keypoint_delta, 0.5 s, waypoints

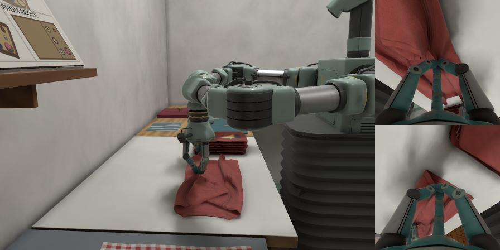R 44 313 1131, 0 100 0, 100 0 -8, 0, tips 0 -7 148, 6 0 147, -1 6 146. L 30 321 931, 0 100 0, -100 0 8, 0, tips 0 9 148, 5 -5 148, -6 -5 148. Base. Camera 368, 0 20 98, 100 2 0

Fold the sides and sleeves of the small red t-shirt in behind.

R517519499469500503532500498t500525484i470486476m525480476 L509513498467499503535499498t500473482i472519474m532519473 B500500500
